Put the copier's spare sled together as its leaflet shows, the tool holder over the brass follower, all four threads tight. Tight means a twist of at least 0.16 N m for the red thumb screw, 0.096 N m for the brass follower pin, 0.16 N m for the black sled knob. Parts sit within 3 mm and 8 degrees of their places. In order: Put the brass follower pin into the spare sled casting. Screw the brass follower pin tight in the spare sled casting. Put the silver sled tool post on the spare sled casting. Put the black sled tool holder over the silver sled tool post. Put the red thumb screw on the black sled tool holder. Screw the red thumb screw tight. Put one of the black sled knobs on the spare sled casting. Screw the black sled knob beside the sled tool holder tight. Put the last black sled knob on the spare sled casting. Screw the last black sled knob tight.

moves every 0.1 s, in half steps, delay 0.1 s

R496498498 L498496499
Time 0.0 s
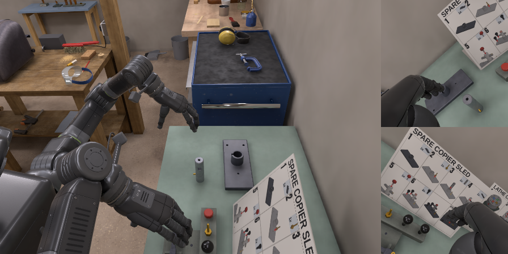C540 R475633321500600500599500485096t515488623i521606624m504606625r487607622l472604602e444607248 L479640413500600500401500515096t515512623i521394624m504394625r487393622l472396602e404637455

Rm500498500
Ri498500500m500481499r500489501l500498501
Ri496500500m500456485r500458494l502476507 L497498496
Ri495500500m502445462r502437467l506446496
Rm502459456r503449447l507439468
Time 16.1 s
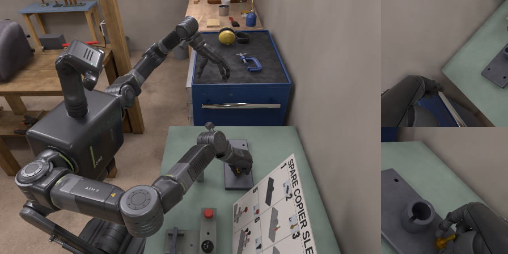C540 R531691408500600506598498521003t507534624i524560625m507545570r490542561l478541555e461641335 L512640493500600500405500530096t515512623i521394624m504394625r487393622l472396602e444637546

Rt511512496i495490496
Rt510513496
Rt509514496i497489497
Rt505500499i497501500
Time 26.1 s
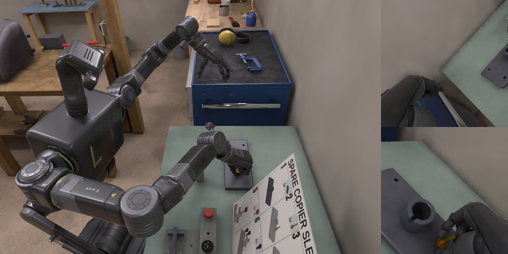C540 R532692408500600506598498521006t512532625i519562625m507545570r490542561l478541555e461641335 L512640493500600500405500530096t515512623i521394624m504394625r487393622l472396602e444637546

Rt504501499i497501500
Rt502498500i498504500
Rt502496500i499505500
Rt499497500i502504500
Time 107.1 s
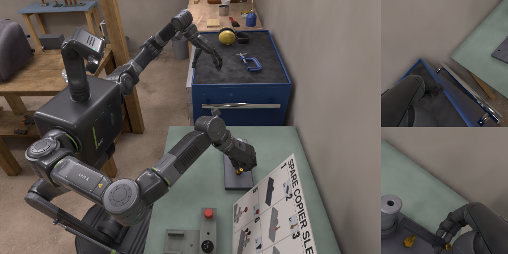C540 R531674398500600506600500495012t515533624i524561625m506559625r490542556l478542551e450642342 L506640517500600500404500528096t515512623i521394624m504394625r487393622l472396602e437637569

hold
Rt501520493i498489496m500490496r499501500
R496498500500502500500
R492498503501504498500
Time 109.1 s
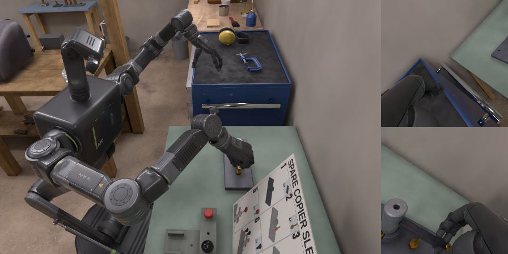C540 R530674401502600508599498490012t514533624i524560625m506560626r490543556l478542551e450642343 L506640517500600500404500528096t515512623i521394624m504394625r487393622l472396602e437637569

R497496487
R497496487
hold
hold
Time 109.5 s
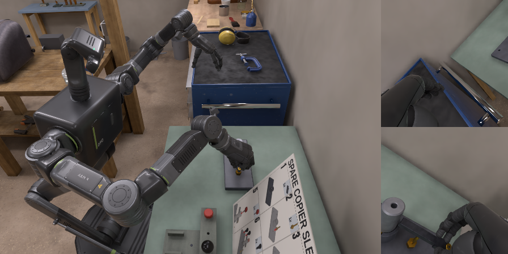C540 R530674399502600508600498490012t515533624i524560625m506559626r490543556l478542551e450643342 L506640517500600500404500528096t515512623i521394624m504394625r487393622l472396602e437637569

hold
hold
hold
R496496498
R496496495
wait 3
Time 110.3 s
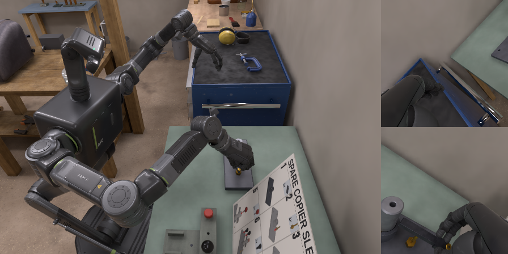C540 R530674399502600508600498490012t515533624i524560625m506559626r490543556l478542551e449643341 L506640517500600500404500528096t515512623i521394624m504394625r487393622l472396602e437637569

R496496500500502500500
R495496502497506501500
R492496503497510501500
R491496504497510501500
R493496505498510499500
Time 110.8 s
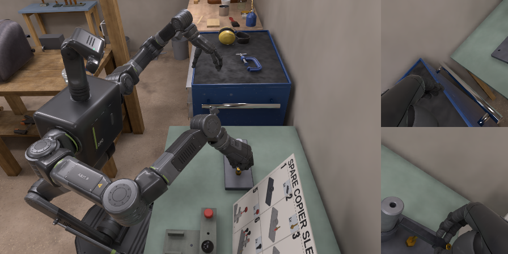C540 R529674399502600506599499485012t515533624i524560625m506559626r490543556l478542551e450642343 L506640517500600500404500528096t515512623i521394624m504394625r487393622l472396602e437637569

R496496507498506499500
R498498508t504520493m499489495
R497498510
R499498511
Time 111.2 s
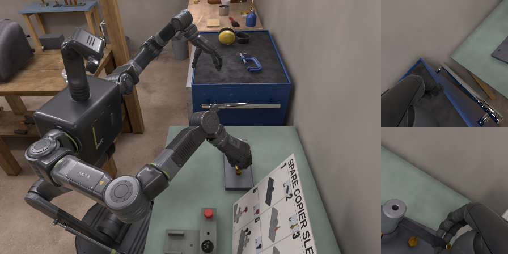C540 R529674401502600505598498482012t515533624i524560625m506559626r490543556l478542551e451641344 L506640517500600500404500528096t515512623i521394624m504394625r487393622l472396602e437637569

R498496512500500500500
R496496498
hold
hold
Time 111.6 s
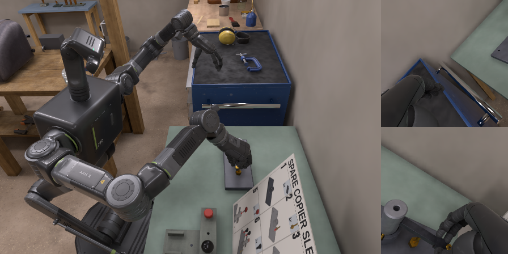C540 R529674401502600505598499481012t515533624i524560625m505559626r490543556l478542551e451641344 L506640517500600500404500528096t515512623i521394624m504394625r487393622l472396602e437637569

hold
hold
hold
R497496494
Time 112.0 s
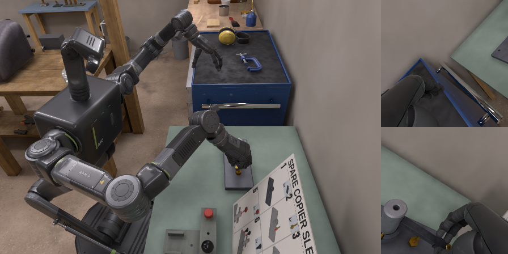C540 R529674401502600505598499482012t515533624i524560625m505559626r490543556l478542551e451641344 L506640517500600500404500528096t515512623i521394624m504394625r487393622l472396602e437637569

R496496487
R496496487
R496498491
hold
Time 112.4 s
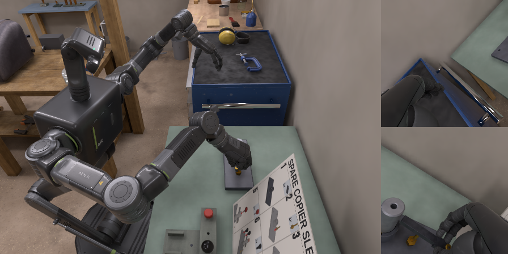C540 R528673399502600505598499482012t516533624i524561625m505558625r490543556l478542551e450641343 L506640517500600500404500528096t515512623i521394624m504394625r487393622l472396602e437637569

hold
hold
R499496497500498500500t501520493i498489496m500491496
R503496499500494500500
R505496498502492501500
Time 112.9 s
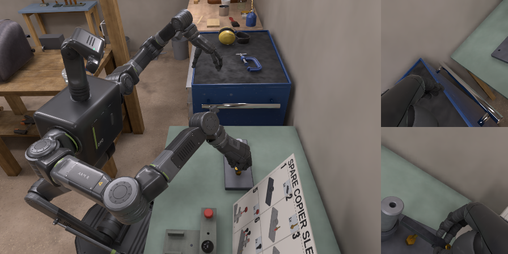C540 R529673399502600505599499484012t515533624i523561625m506559625r490543556l478542551e450641343 L506640517500600500404500528096t515512623i521394624m504394625r487393622l472396602e437637569

R504498500502490501500
R503498499501488498500
R504498497501488498500
R505496498502490501500
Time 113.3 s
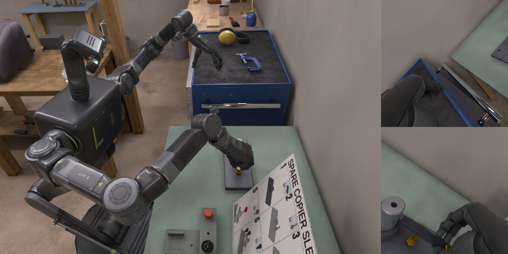C540 R530674399502600505600499491012t515533624i523561625m506559625r490543556l478542551e450642342 L506640517500600500404500528096t515512623i521394624m504394625r487393622l472396602e437637569

R505496498502490501500
R504496502500490500500
R504496502501490498500
R502496505501492498500
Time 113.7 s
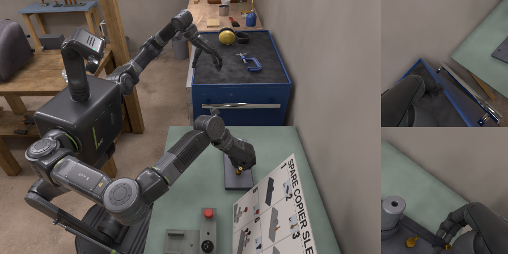C540 R531674400501600506600499498012t515533624i523561625m506559625r490543556l478542551e450642343 L506640517500600500404500528096t515512623i521394624m504394625r487393622l472396602e437637569

R499496506
R497496510
R499496511
R499498511
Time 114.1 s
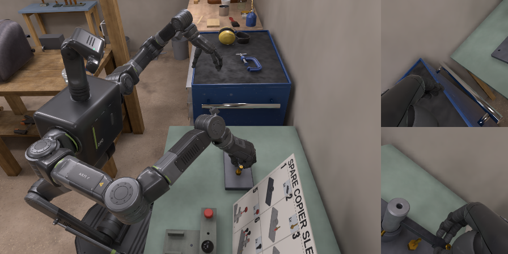C540 R532674402501600506600499500012t515533624i523561625m506559625r490543556l478542551e451642344 L506640517500600500404500528096t515512623i521394624m504394625r487393622l472396602e437637569

R499498511
R497496510
R497496510
R496496512t500520493
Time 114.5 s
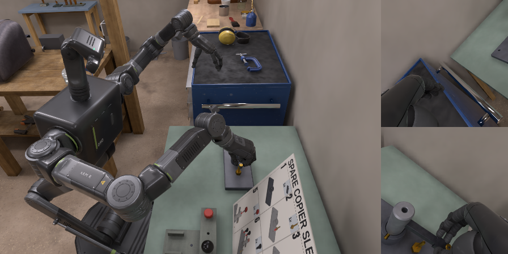C540 R532674404501600506600499500012t515533624i523561625m506559625r490543556l478542551e452642345 L506640517500600500404500528096t515512623i521394624m504394625r487393622l472396602e437637569

R498498512
R499496511
R497496510
R496496512
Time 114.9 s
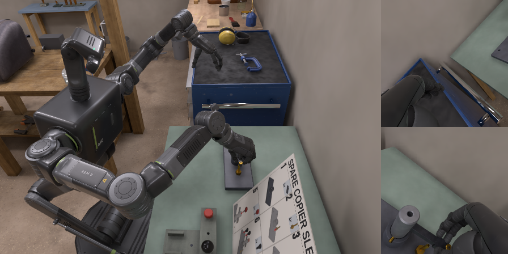C540 R532674406501600506600499500012t515533624i523561625m506559625r490543556l478542551e453641347 L506640517500600500404500528096t515512623i521394624m504394625r487393622l472396602e437637569

R496498512
R499498511
R497496510
R497496510
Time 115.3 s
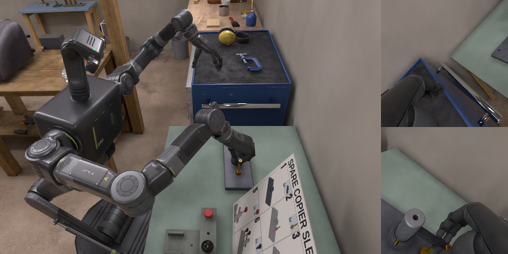C540 R532674409501600506600499500012t515533624i523561625m506559625r490543556l478542551e453641349 L506640517500600500404500528096t515512623i521394624m504394625r487393622l472396602e437637569

R496496512
R498498512
R498498512
R497498510
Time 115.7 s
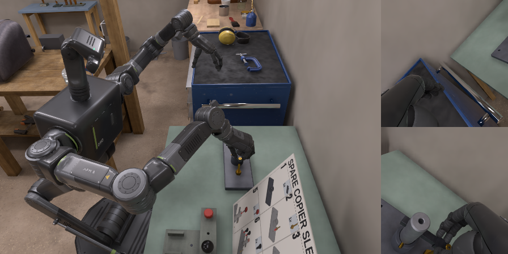C540 R532674412501600506600499500012t515533624i523561625m506559625r490543556l478542551e454641350 L506640517500600500404500528096t515512623i521394624m504394625r487393622l472396602e437637569

R497496510
R497496510
R496496512
R496496512
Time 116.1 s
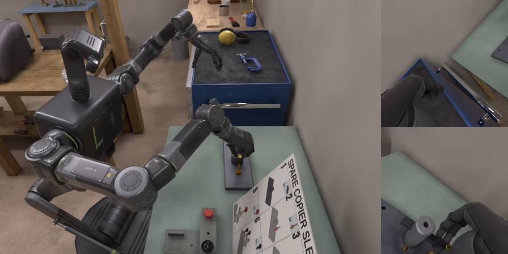C540 R532674414501600506600499500012t515533624i523561625m506559625r490543556l478542551e455641352 L506640517500600500404500528096t515512623i521394624m504394625r487393622l472396602e437637569

R499496511
R499496511
R497496510
R495496509
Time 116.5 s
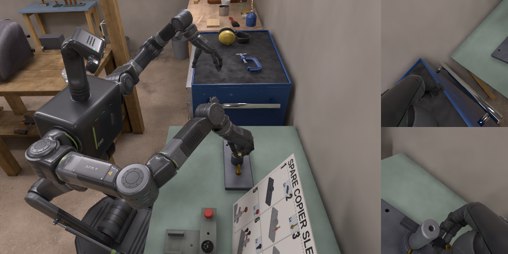C540 R532674416501600506600499500012t515533624i523561625m506559625r490543556l478542551e456640354 L506640517500600500404500528096t515512623i521394624m504394625r487393622l472396602e437637569

hold
R497498501
hold
hold
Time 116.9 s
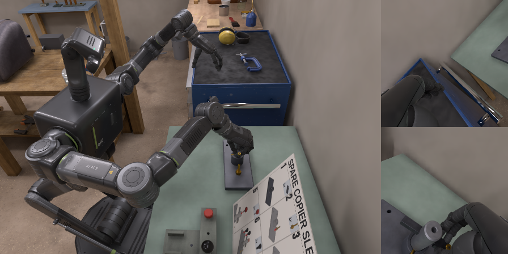C540 R532674417501600506600499500012t515533624i523561625m506559625r490543556l478542551e456641354 L506640517500600500404500528096t515512623i521394624m504394625r487393622l472396602e437637569

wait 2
Rt499510497i499494498m500495498
Rt499500500i500499500m500499500
Rt500499500i500501500m500501500
Rt500499500i500502500m500502500
Rt500499500i500502500m500502500
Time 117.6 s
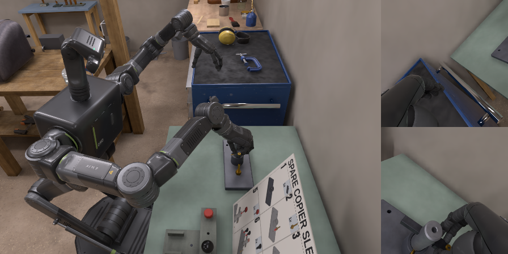C540 R532674417501600506600499500015t515531625i523562625m506560626r490543556l478542551e456641354 L506640517500600500404500528096t515512623i521394624m504394625r487393622l472396602e437637569

Rt500498500i500503500m500503500
Rt500494500i500506500m500508500r500500503l500499503
Ri500505500r500499504
Rt500497500i500502500r501497505l501498506
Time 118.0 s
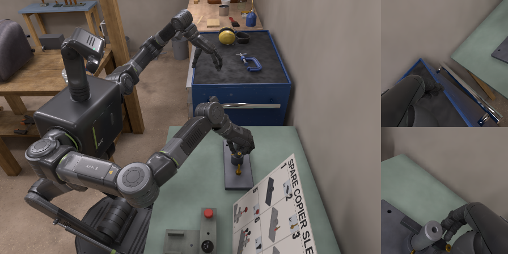C540 R532674417501600506600499500026t515526625i523568625m506567626r490542558l478541553e456641354 L506640517500600500404500528096t515512623i521394624m504394625r487393622l472396602e437637569

Rr500498505l500499504
Rr500500504l500500503
Rr500501503l500500502
R496486498r500500502
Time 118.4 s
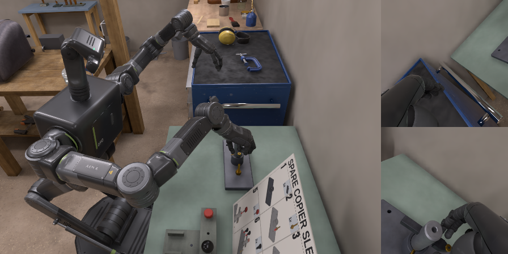C540 R532674417501600506600499500028t515525625i523568625m506569626r490541564l478540557e456641354 L506640517500600500404500528096t515512623i521394624m504394625r487393622l472396602e437637569

R496464498i500501500r500500502l501500501
R488450480499500502500l501500501
R470452449r500500501
R453468417497502501500
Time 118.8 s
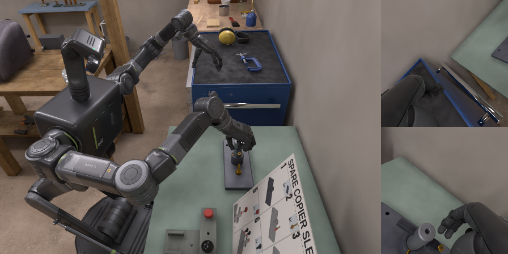C540 R530666413500600506600500500028t515525625i523569625m506569626r490541566l479540559e454637351 L506641518500600500404500528096t515512623i521394624m504394625r487393622l472396602e437637569

R443484401497504501500l500499501
R440498395497504501500
R440508395497502501500
R440514395497502501500e434522419
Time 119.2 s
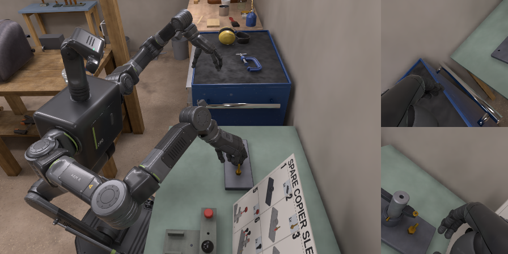C540 R518665392501600504600499498028t515525625i523569625m506569626r490541566l479539560e443637332 L506640517500600500404500528096t515512623i521394624m504394625r487393622l472396602e437637569

R442518398496502503500e432524427
R441524400496504503500
R443530401
R449536415497502501500
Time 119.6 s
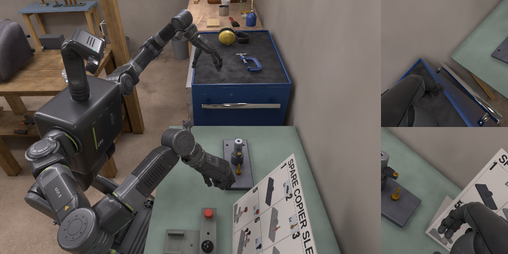C540 R507670372500600502600500496028t515525625i523569625m506569626r490541566l479539560e427642318 L506640517500600500404500528096t515512623i521394624m504394625r487393622l472396602e437637569

R464542439
R479534467
R492516485
R497502496
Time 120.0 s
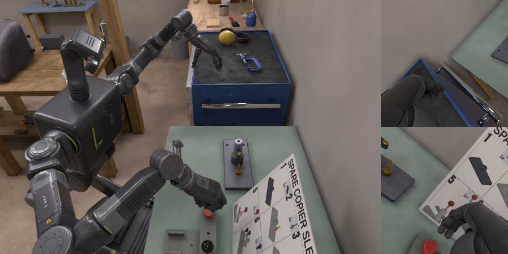C540 R502677363500600501600500495028t515525625i523569625m506569626r490541566l479539560e419646313 L506640517500600500404500528096t515512623i521394624m504394625r487393622l472396602e437637569

R498498499
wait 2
Rt500496500i500505501m500496497
Rt500485502i498517503m499483486
Rt500472501i496529501m499476468
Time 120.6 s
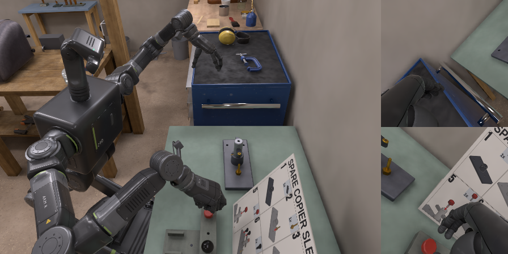C540 R502677363500600501600500495033t515521625i523575627m505562621r490541566l479539560e419646313 L506640517500600500404500528096t515512623i521394624m504394625r487393622l472396602e437637569

Rt500470498i495527498m500481458
Rt500477496i494520495m501492466
Ri495509497m501498484
Rm501499494
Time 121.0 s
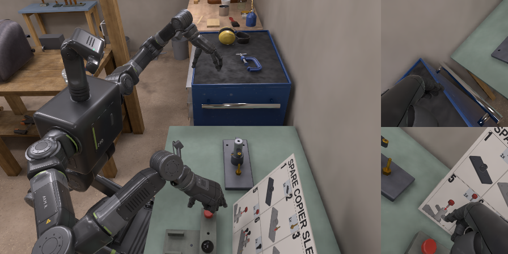C540 R502677363500600501600500495068t515490624i516602625m506543578r490541566l479539560e419646313 L506640517500600500404500528096t515512623i521394624m504394625r487393622l472396602e437637569

Rm500500497
hold
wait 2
R497514501498502499500t500508502i500497501
R499530502t500513502i500492502
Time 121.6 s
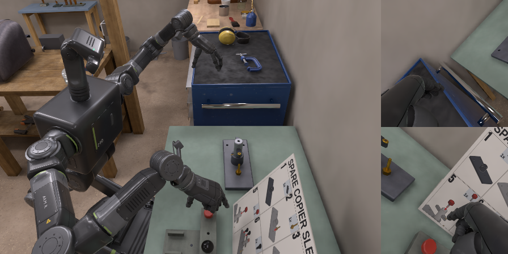C540 R502677363500600500600500495071t515488623i515605624m506543575r490541566l479539560e419646313 L506640517500600500404500528096t515512623i521394624m504394625r487393622l472396602e437637569

R499542502t500516501i500489501
R500542500t500511500i500488501
R498534499t500509500i500489500
R496524498t500511500i500489500
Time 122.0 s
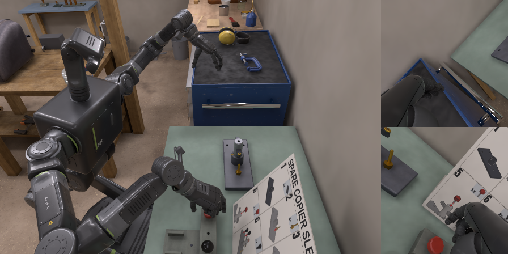C540 R502685363500600500600500494048t515505625i515592626m506543575r490541566l479539560e419650313 L506641517500600500404500528096t515512623i521394624m504394625r487393622l472396602e437637569

R496512498t500513500i500490500
Ri500490500
Rt500499500i500498500
Rt501506499i501492499m500500498r500500499l500501499
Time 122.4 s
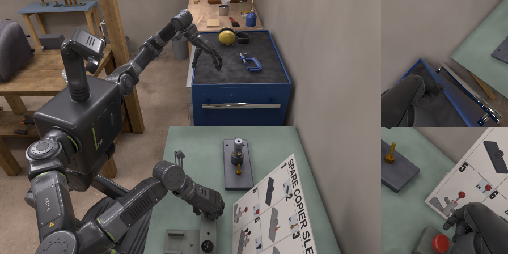C540 R502688363500600500600500494029t515517625i515579626m506543575r490541566l479539560e418651313 L506640517500600500404500528096t515512623i521394624m504394625r487393622l472396602e437637569

Rt500502500i500496500m500500499r500499500l501500500
hold
Rt500504499i500494499r500500499l500500499
Rt500504500i500495500m500500501r500500501l500501500
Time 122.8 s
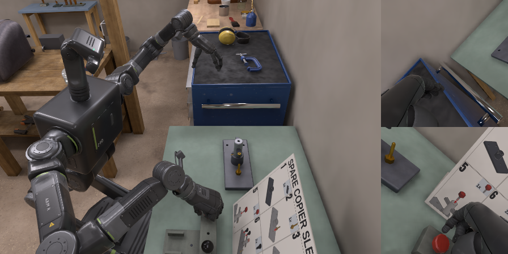C540 R502688363500600500600500494025t515519625i515575626m506543574r490540566l479539560e418651313 L506640517500600500404500528096t515512623i521394624m504394625r487393622l472396602e437637569

Rt500504500i500495500l500500501
Rt500503500i499497500r500500501l500500501
Rt500504500i499495500
Rt500504500i500495500
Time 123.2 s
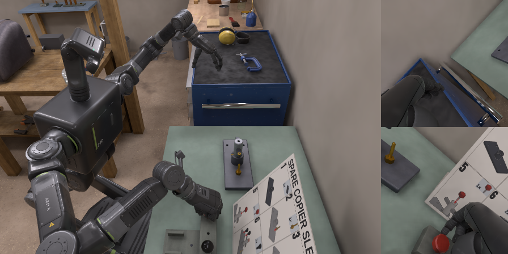C540 R502688363500600500600500494017t515524624i515569625m506543574r490540566l479539560e418651313 L506640517500600500404500528096t515512623i521394624m504394625r487393622l472396602e437637569

Rt500504500i500495500
Rt500502499i501496499
Rt500508498i501491497m500500498r500500498l500500498
Rt501513497i502486496m500500497r500500497l501500497
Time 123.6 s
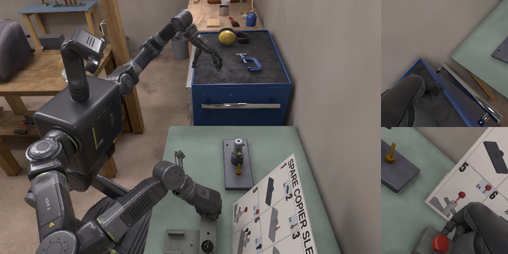C540 R502688363500600500600500494015t515525624i515567625m506543574r490540566l478539559e419651313 L506640517500600500404500528096t515512623i521394624m504394625r487393622l472396602e437637569

R498494499t501514496m500500497r500500497
R498478499t502515496m500500497r500500497l501501497
R497458501m500500497r500500497
R501442507i502486496m500500497r500500497l500500498
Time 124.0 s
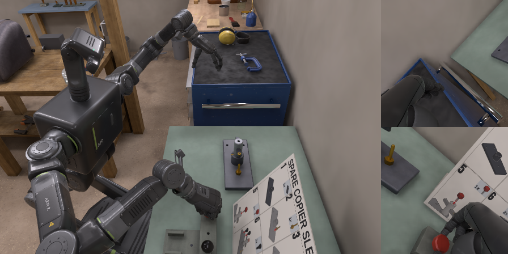C540 R502684363500600500600500494013t515527624i515566625m506543570r490540562l479540556e419649313 L506640517500600500404500528096t515512623i521394624m504394625r487393622l472396602e437637569

R505436516m500500497r500500497l500500498
R518434539
R530434563m500500497r500501497l500501498
R539436581
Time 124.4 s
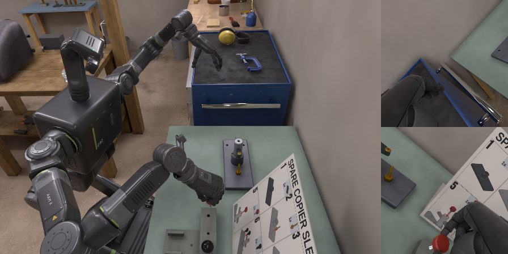C540 R506672371500600500600500494013t515527624i515566625m506543567r490540559l479540553e427643318 L506640517500600500404500528096t515512623i521394624m504394625r487393622l472396602e437637569

R541442586m500500497l500501498
R540450588m500501498r500501498
R540454588
R542458589
